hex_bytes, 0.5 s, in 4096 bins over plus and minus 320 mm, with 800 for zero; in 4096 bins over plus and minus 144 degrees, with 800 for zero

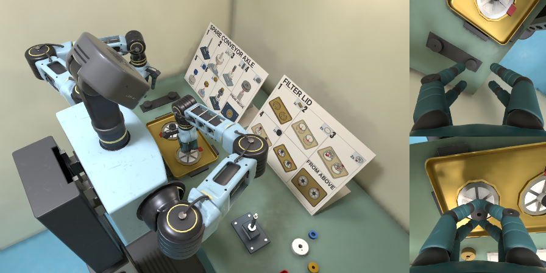R -64 912 673, 0 100 -1, -39 1 92, 0, tips 20 0 129, 19 7 131, -19 8 129, -19 -4 130. L -247 827 913, 0 100 0, -49 0 -87, 40, tips 18 28 131, 19 -28 131, -19 -28 131, -19 28 131. Base. Camera 967, 0 78 62, 100 0 0

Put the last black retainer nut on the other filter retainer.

7FD7F5804800800800FEE800800800800800800800800800800800800800800800800800800A3A800800800800800800800800800800800800800800800
